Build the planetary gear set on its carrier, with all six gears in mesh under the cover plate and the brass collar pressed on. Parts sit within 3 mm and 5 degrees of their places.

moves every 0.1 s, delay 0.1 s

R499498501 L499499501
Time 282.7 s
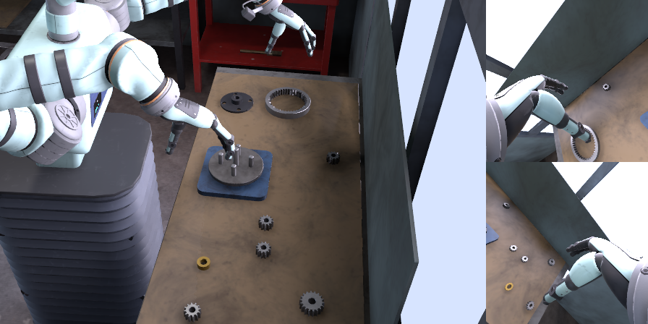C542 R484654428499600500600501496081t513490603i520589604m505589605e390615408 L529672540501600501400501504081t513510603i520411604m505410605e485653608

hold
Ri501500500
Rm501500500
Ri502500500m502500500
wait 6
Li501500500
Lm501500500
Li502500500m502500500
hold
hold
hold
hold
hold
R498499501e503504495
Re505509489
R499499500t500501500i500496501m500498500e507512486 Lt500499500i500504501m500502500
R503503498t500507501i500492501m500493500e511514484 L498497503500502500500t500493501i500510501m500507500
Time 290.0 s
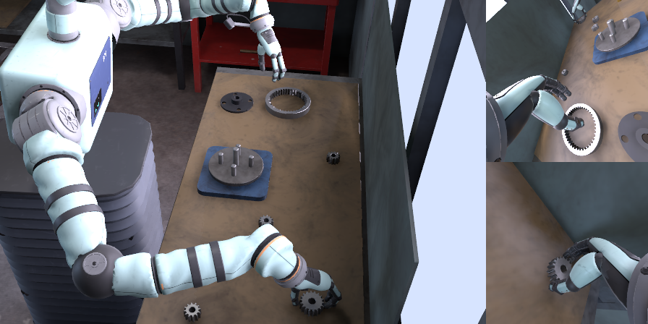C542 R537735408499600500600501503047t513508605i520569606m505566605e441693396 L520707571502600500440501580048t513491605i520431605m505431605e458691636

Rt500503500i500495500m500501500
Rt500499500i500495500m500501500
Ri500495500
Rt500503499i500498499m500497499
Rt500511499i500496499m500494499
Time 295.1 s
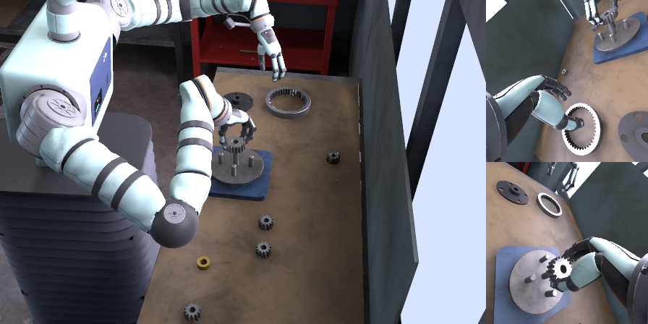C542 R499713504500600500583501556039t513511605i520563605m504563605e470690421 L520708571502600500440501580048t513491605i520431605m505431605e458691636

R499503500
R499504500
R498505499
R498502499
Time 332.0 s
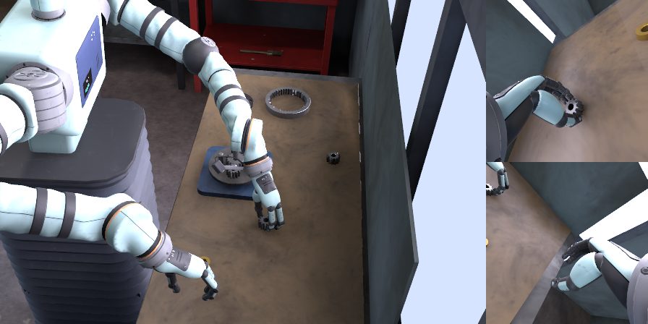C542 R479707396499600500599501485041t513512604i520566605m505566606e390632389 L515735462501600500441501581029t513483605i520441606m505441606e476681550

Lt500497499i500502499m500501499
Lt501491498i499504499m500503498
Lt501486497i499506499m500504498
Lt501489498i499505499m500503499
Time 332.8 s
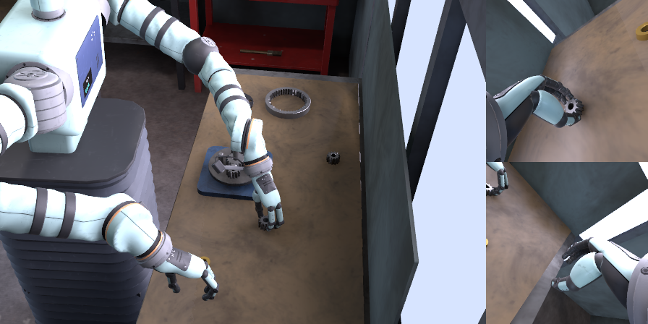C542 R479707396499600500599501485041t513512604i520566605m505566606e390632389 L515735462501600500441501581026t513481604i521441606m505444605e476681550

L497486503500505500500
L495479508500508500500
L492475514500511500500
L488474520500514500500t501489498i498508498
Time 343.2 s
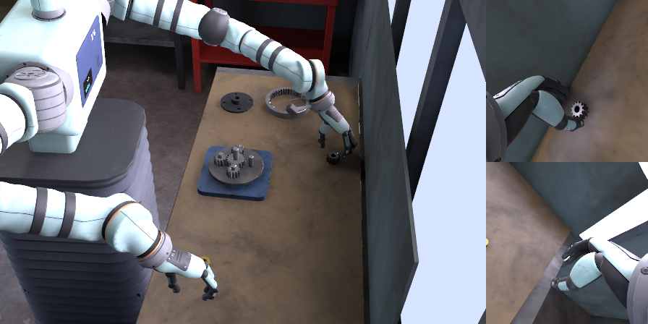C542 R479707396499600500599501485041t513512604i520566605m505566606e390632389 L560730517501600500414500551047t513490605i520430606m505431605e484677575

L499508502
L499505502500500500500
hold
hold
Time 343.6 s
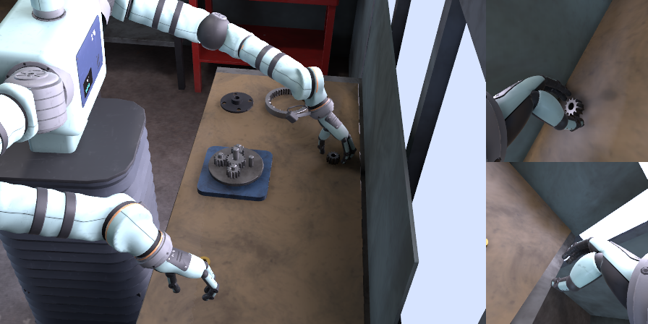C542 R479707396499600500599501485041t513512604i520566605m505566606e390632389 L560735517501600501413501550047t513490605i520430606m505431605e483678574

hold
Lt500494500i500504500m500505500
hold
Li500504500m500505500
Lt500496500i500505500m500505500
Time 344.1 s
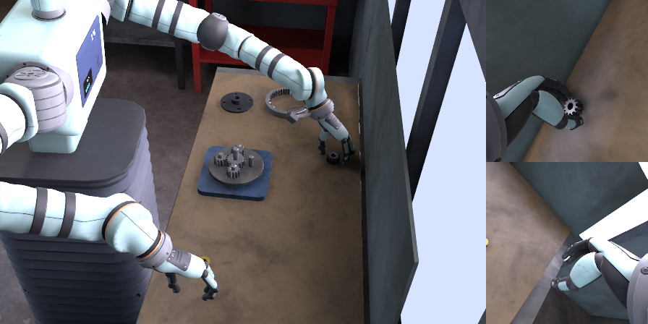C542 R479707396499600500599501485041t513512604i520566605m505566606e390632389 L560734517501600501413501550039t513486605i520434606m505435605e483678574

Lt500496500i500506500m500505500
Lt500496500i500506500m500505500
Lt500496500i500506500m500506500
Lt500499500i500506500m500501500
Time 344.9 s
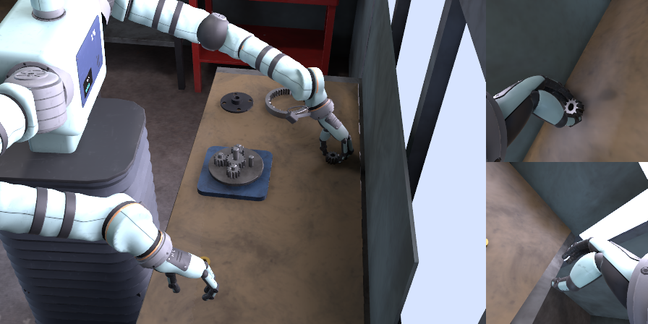C542 R479707396499600500599501485041t513512604i520566605m505566606e390632389 L560735517501600501413501550027t513481604i520441606m505442605e483678574

Lt501490498i499505499m500504499
L498494501500501500500i499507499m500504499
L496488501500503500500t501490498
L491481499500507500500
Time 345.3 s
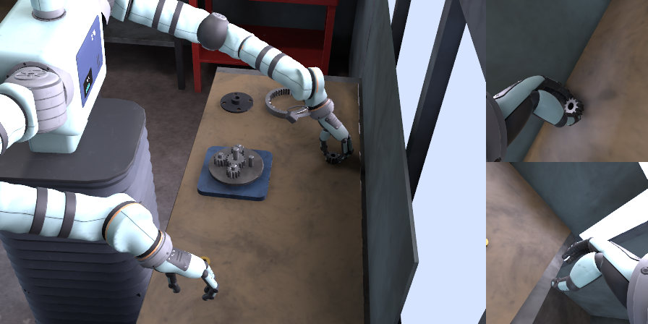C542 R479707396499600500599501485041t513512604i520566605m505566606e390632389 L560733517501600501414501551026t513480604i520441606m505443605e484678576

L484476496499511500500
L476473494499514500500t501489498i499507498m500504499
L469470492500517500500t501487497i499508498
L464470491500518500500m500505499
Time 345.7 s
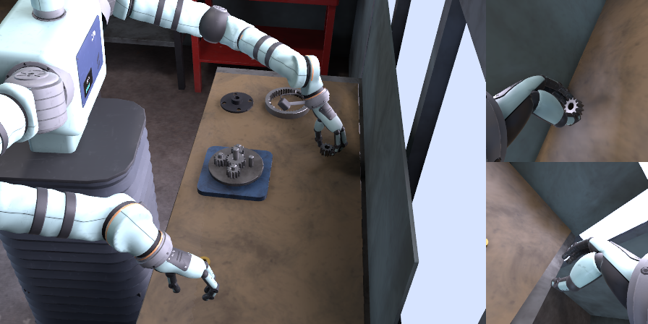C542 R479707396499600500599501485041t513512604i520566605m505566606e390632389 L552723515502600500424501566026t513480604i520441606m505443605e484675585

L462472490500519501500t502487497
L460474489500519501500i499508498
L459475489500519501500
L458479489500519502500
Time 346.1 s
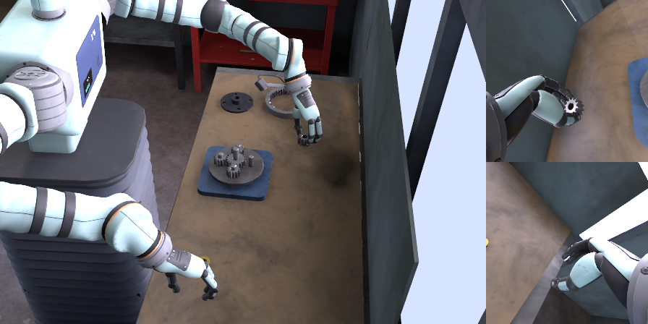C542 R479707396499600500599501485041t513512604i520566605m505566606e390632389 L535712510503600500446501584025t513480604i520441606m505444605e484673592

L458483488500519501500
L457490489500519501500
L455499490500519501500
L462509492499517501500
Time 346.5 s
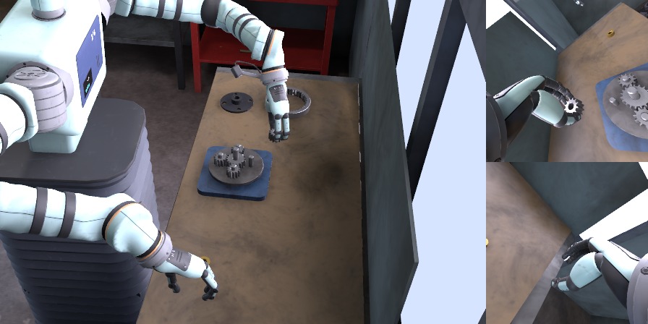C542 R479707396499600500599501485041t513512604i520566605m505566606e390632389 L517706505502600500472501596025t513480604i520441606m505444605e483673594

L475517496499514501500
L486518499500510501500
L493515500500505501500
L497509501500502501500
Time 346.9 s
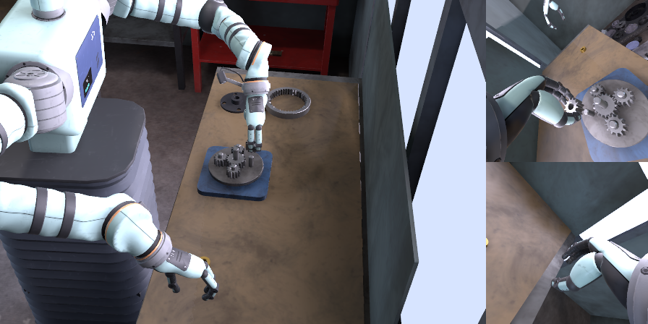C542 R479707396499600500599501485041t513512604i520566605m505566606e390632389 L508714503502600499490501599025t513480604i520441606m505444605e482679594

L499504501
L499501501
hold
L499499501
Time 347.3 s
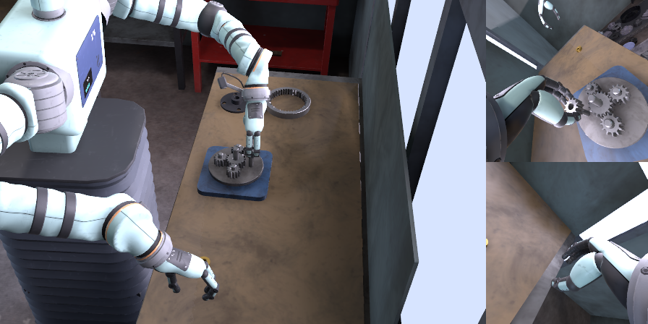C542 R479707396499600500599501485041t513512604i520566605m505566606e390632389 L507716503501600499491501600025t513480604i520441606m505444605e481679594

hold
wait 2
L499500502500498500500
L499502503500496500500
L499502503500496500500
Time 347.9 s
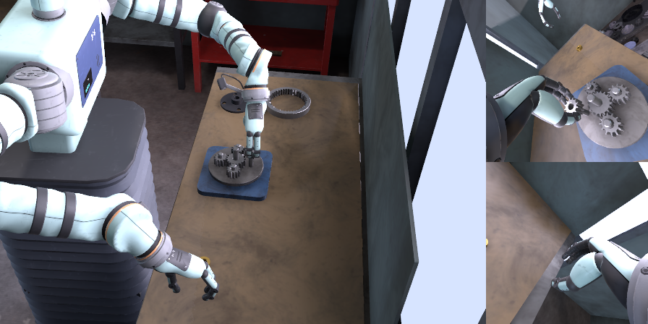C542 R479707396499600500599501485041t513512604i520566605m505566606e390632389 L508717504501600499488501599025t513480604i520441606m505444605e481680594

L499502502
L498503501
L499503501
L499503501
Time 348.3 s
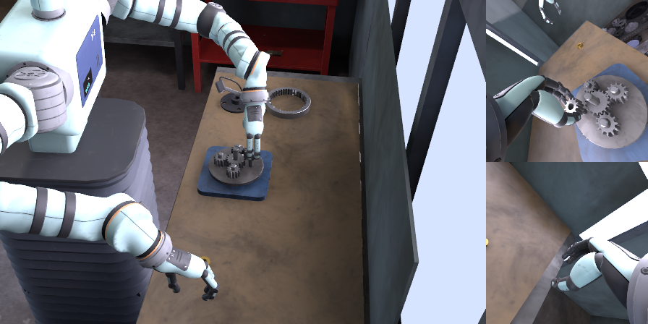C542 R479707396499600500599501485041t513512604i520566605m505566606e390632389 L507719504501600499486501599025t513480604i520441606m505444605e481681594

L499503501
L499501501
hold
L499499501
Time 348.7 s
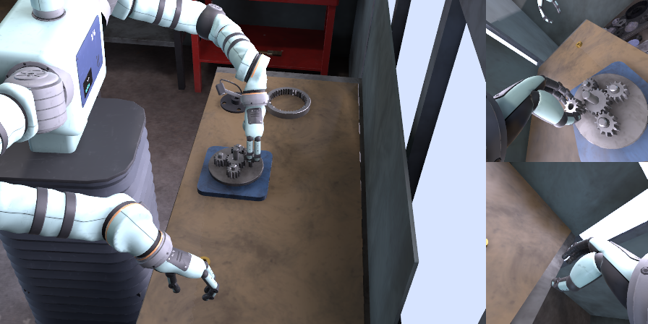C542 R479707396499600500599501485041t513512604i520566605m505566606e390632389 L507720504501600499486501599025t513480604i520441606m505444605e480682594

hold
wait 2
L499499501
L499501501
L499503501
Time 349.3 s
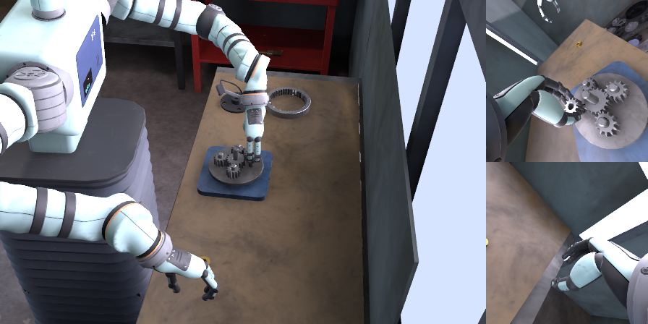C542 R479707396499600500599501485041t513512604i520566605m505566606e390632389 L508721504501600499486501599025t513480604i520441606m505444605e480682594

L499504501
L499505501
L499506501
L499506501
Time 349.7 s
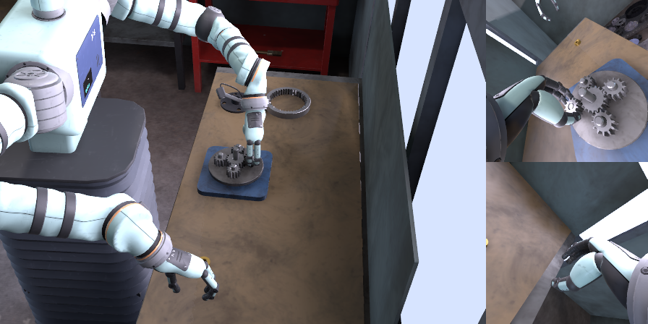C542 R479707396499600500599501485041t513512604i520566605m505566606e390632389 L507724504501600499486501599025t513480604i520441606m505444605e479684594

L499505501
L499503501
L499501501t501490498i499507498m501503499
L499500501t500497500i500502500m500501500
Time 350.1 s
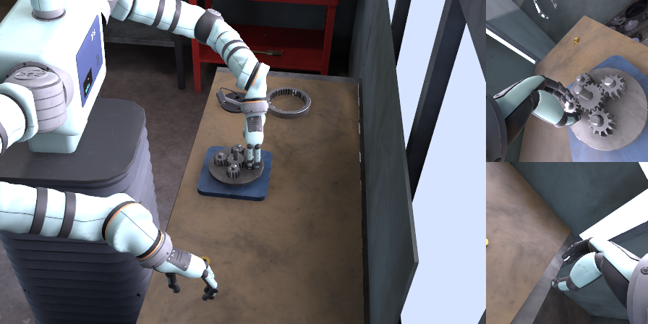C542 R479707396499600500599501485041t513512604i520566605m505566606e390632389 L508726504501600499486501599025t513480604i520441605m505444605e479685594

Lt500501500i500499500m500499500
Lt500501500i500498500m500498500
Lt500502500i500498500m500498500
Lt500502500i500498500m500497500
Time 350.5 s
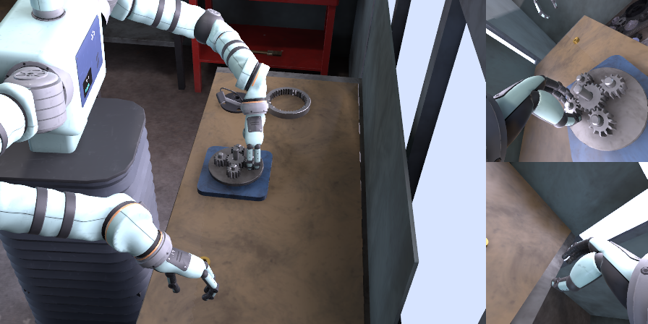C542 R479707396499600500599501485041t513512604i520566605m505566606e390632389 L508726504501600499486501599029t513482605i520439606m505442605e479685594

Lt500505500i500495500m500492500
Lt500505500
Lt500503500
hold
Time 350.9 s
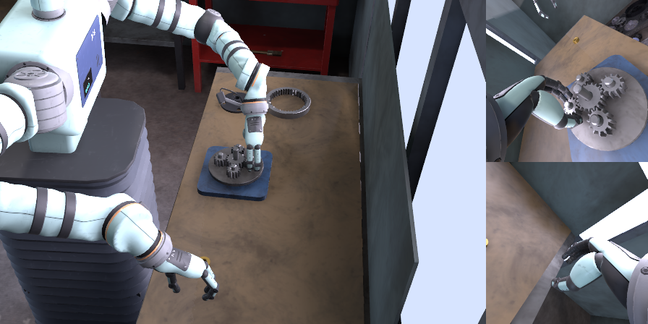C542 R479707396499600500599501485041t513512604i520566605m505566606e390632389 L508726504501600499486501599040t513487605i521434606m505435605e479685594

hold
hold
L499491501
L499482502t500502500i499498500m500498500
L502475509500498500500t500508500i499493500m500493500
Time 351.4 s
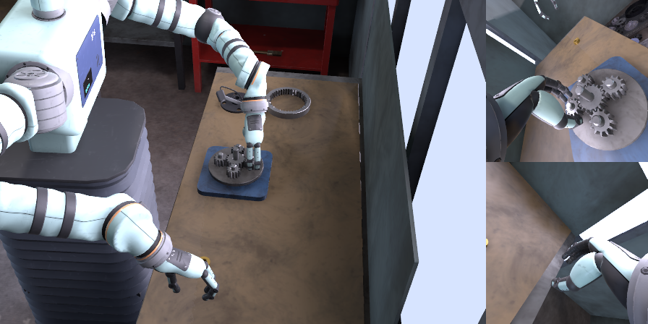C542 R479707396499600500599501485041t513512604i520566605m505566606e390632389 L508723504501600500486501599041t513487605i520434606m505434605e480683594

L506473518500496500500t500513500i500487500m500487500
L511479531500494500500
L515486542500492500500
L517491548500491500500
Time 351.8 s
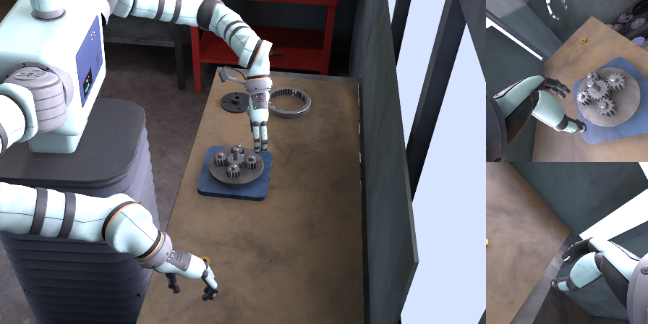C542 R479707396499600500599501485041t513512604i520566605m505566606e390632389 L512714516501600500477501597065t513499605i520422606m505422605e479677605

L517496550500491500500
L516499549500491500500
L515502549500491500500
L516504550500491500500
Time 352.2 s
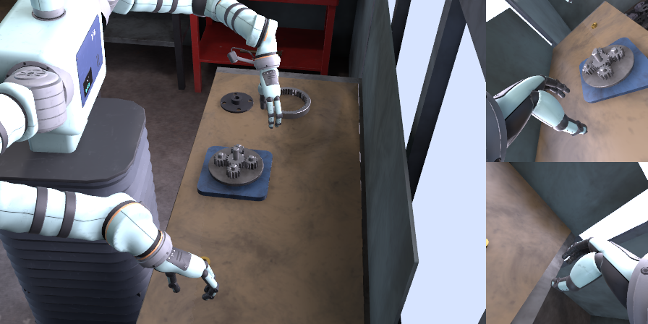C542 R479707396499600500599501485041t513512604i520566605m505566606e390632389 L520714538501600499464501593067t513500605i520421606m505421605e472675619

L518505550500491500500
L517506549501491500500
L516507547501490500500
L516509546500490500500
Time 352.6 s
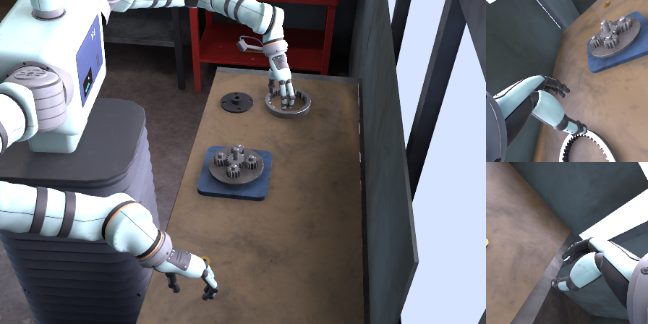C542 R479707396499600500599501485041t513512604i520566605m505566606e390632389 L528717559501600500450501587067t513500605i520421606m505421605e465674628

L515510543500491500500
L512511535500493500500
L509512527501494499500
L505510517
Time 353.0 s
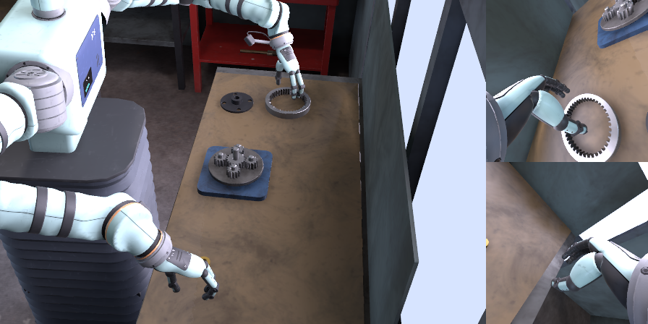C542 R479707396499600500599501485041t513512604i520566605m505566606e390632389 L534723575501600499441501581067t513500605i520421606m505421605e460676632

L502508508
L500505503500499500500
L499502501
L499500501
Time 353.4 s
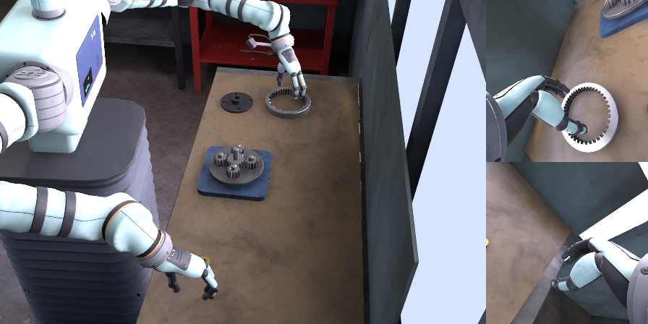C542 R479707396499600500599501485041t513512604i520566605m505566606e390632389 L535726577501600500440501580067t513500605i520421606m505421605e460677632

hold
L499499500
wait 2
L498507502
L496516503
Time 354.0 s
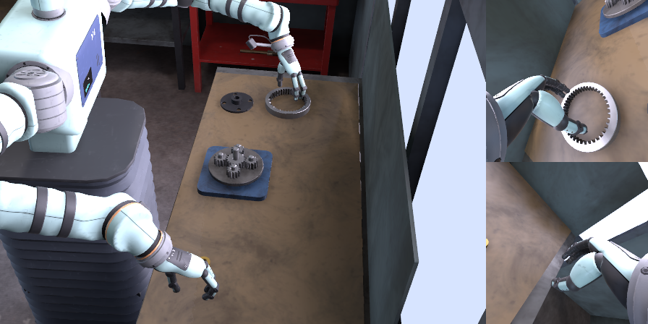C542 R479707396499600500599501485041t513512604i520566605m505566606e390632389 L535726577501600500440501580067t513500605i520421606m505421605e459678632

L497517502
L498515501
L499511500
L499506501
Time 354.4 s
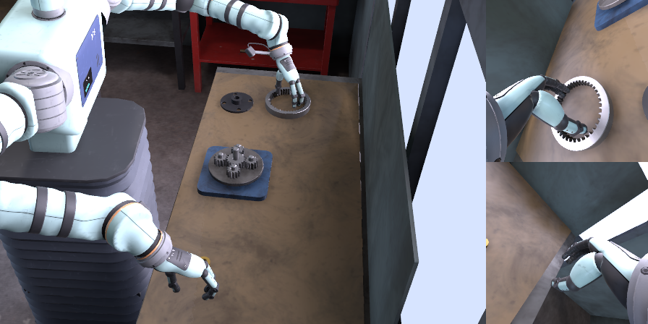C542 R479707396499600500599501485041t513512604i520566605m505566606e390632389 L534734578501600500440501580066t513500605i520421606m505421605e459682631

L499503501
hold
L499499500
L499499500
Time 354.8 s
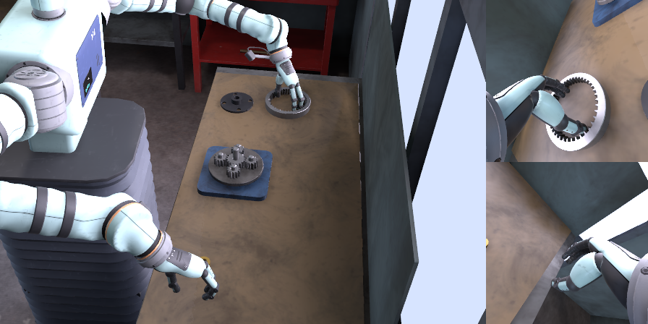C542 R479707396499600500599501485041t513512604i520566605m505566606e390632389 L534736578501600500440501580067t513500605i520421606m505421605e458682631

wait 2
L499500500m501500500
Lt500504500i500497500m501496500
L499500500t500509499i500491499m501489500
Lt500512498i500491499m500486499
Lt501513497i500494499m500484499
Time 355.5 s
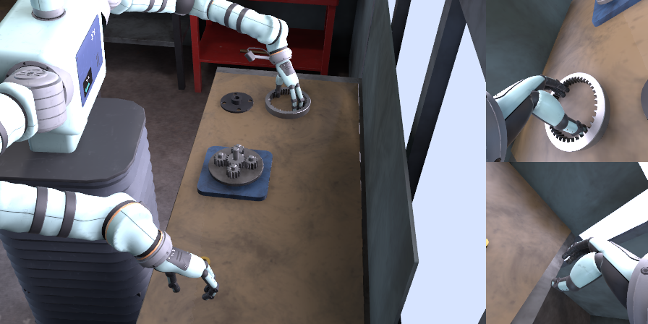C542 R479707396499600500599501485041t513512604i520566605m505566606e390632389 L534736578502600500440501580071t512501605i520415605m506420606e458682631

L499499500t501515495m500483497
Lt501517494i500498499m500483496
Lt502519493m499482495
Lt502520493i500497499m499481495
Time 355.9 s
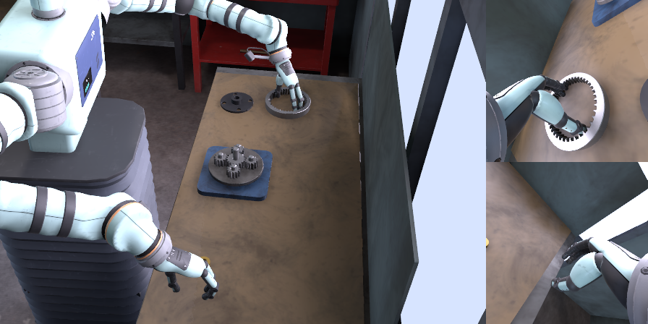C542 R479707396499600500599501485041t513512604i520566605m505566606e390632389 L534736578502600500440501580073t512500605i520413605m506418607e458682631

Lt503521493i500497499m499479494
Lt503521493m500477493
Lt503522493i500497499m500476493
Lt503523492i500497499m499475492
Lt504524491i500497499m499474491
Lt503525490i500496498m499473490
Lt505526490m499472490
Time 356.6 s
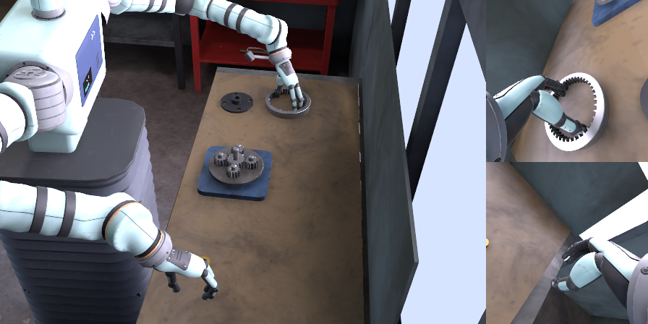C542 R479707396499600500599501485041t513512604i520566605m505566606e390632389 L534736578502600500440501580074t513500605i520412605m506416607e458682631

Lt503527489m499473489
Lt503529488i500497499m499472489
Lt500530487i500498499
Lt500531487i500499500m499472489
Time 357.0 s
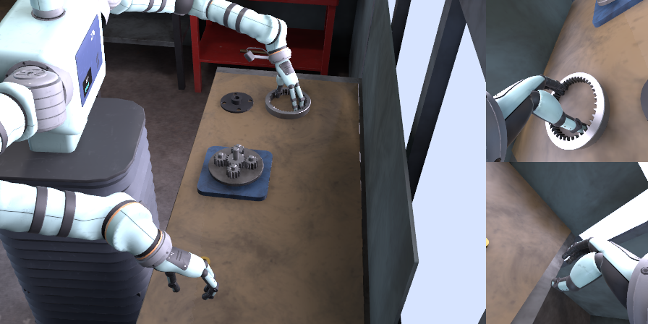C542 R479707396499600500599501485041t513512604i520566605m505566606e390632389 L534736578503600498440503580075t514500606i520411605m505413606e458683631

Lt502532485
Lt501534483m499472488
Lt501535482i500499500m499472488
Lt501536482m499471488
Li500498499
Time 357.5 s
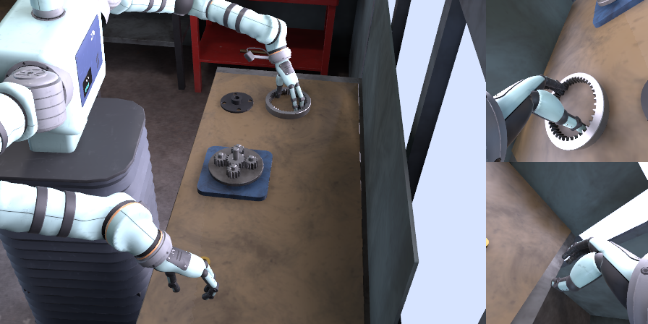C542 R479707396499600500599501485041t513512604i520566605m505566606e390632389 L534736578503600498439503580075t512500606i520412605m505413606e458683631

Lm499470487
hold
Lt501537481i500498499
Lm499469486
hold
Lt502538480m499468486
hold
Lm500467485
Lt502538481
Lt502537481m500466485
Lt503537481
Lm500466484
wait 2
Lt504537482
Lm499466484
Lt505537482
Lm499466484
hold
